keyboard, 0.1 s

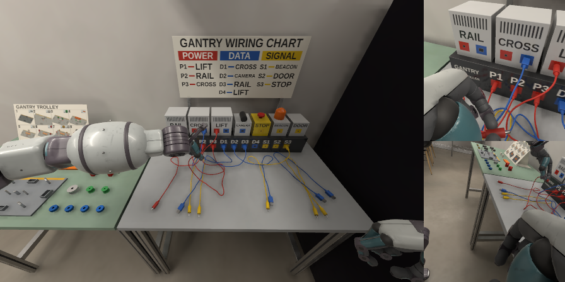R 409 461 101, -13 96 -23, -87 0 50, 12, tips 24 36 133, 26 81 136, 8 54 93. L -60 474 512, 47 86 19, 57 -13 -81, 0, tips 25 -43 133, 28 -69 136, 9 -56 78. Base. Head 0 37. Camera 607, 0 60 80, 100 0 0

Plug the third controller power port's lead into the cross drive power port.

R> x1 L> a7 r3 w8 q6
